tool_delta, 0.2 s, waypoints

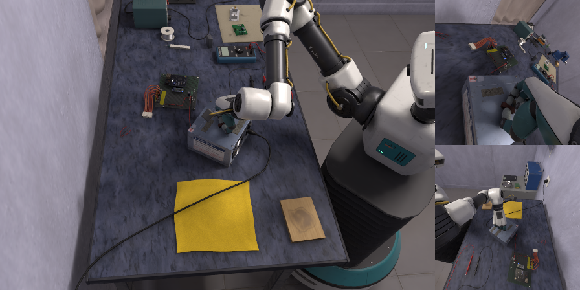R 66 787 663, 0 100 0, -35 0 94, 1, tips 18 34 106, 19 56 108, 6 44 65, -10 41 58, -22 40 53. Camera 869, 5 80 60, 100 -6 0

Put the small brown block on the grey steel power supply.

R500500501500500500501t500498500i500502500m500500500r500500500l501500500
